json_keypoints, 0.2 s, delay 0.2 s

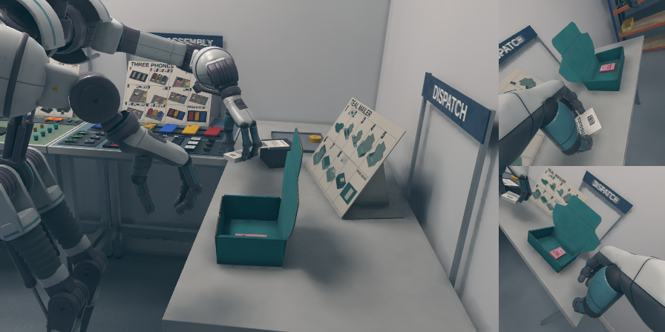R 483 -492 1050, 0 0 -100, 95 32 0, 36, tips 21 30 153, 30 86 154, 6 86 154. L 597 28 987, 0 0 -100, -70 72 0, 49, tips 22 -23 153, 30 -91 155, 6 -92 154. Base. Camera 672 -1303 1447, -3 93 -36, 100 5 4
{"right": {"points": [482.7, -492.5, 1169.6, 456.5, -501.4, 1049.5, 509.3, -483.6, 1049.6], "thumb": [21.4, 29.9, 153.3], "index": [30.0, 85.8, 154.3], "middle": [5.6, 86.3, 154.3]}, "left": {"points": [597.7, 27.4, 1106.9, 573.5, 52.3, 987.0, 621.5, 3.2, 986.8], "thumb": [22.2, -22.5, 153.0], "index": [29.6, -91.4, 154.7], "middle": [5.6, -91.8, 154.0]}, "base": [0.0, 0.0, 0.000]}

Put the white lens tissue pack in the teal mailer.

{"right": {"points": [482.6, -492.7, 1169.7, 456.4, -501.5, 1049.6, 509.5, -483.7, 1049.8], "thumb": [21.7, 29.8, 153.3], "middle": [5.7, 86.8, 154.3]}, "left": {"points": [583.9, -72.6, 1108.6, 568.9, -50.1, 988.6, 598.2, -95.6, 988.6], "thumb": [24.4, -44.6, 148.9], "index": [30.0, -77.7, 151.4], "middle": [5.9, -84.7, 152.3]}}
